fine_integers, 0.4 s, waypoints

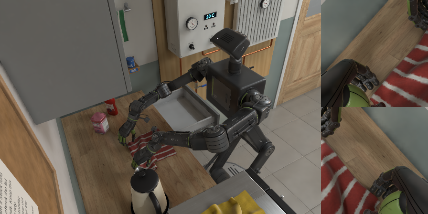R 614 -156 942, 2 1 -100, 95 31 3, 33, tips 15 23 125, 21 71 125, 4 71 125, -13 71 122, -27 73 109. L 611 37 942, 3 0 -100, -96 27 -3, 33, tips 15 -23 124, 21 -70 126, 4 -71 126, -13 -72 122, -28 -73 109. Base. Camera 798 879 2002, -28 -73 -62, -90 43 -9
61411,-15608,94185,18424,25300,357,3283,1462,2295,12479,2112,7084,12506,390,7071,12547,-1283,7137,12204,-2733,7331,10900,61099,3712,94239,-18775,24891,-369,3307,1477,-2263,12446,2130,-7047,12557,402,-7093,12552,-1285,-7185,12171,-2758,-7327,10931,0,0,0

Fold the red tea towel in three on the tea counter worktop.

61438,-15649,97228,18426,25300,356,3282,1477,2273,12482,2108,7092,12503,393,7079,12543,-1280,7145,12201,-2740,7348,10901,61072,3680,97259,-18778,24885,-369,3308,1477,-2284,12485,2126,-7054,12555,407,-7063,12548,-1281,-7193,12168,-2754,-7347,10931,0,-1,1
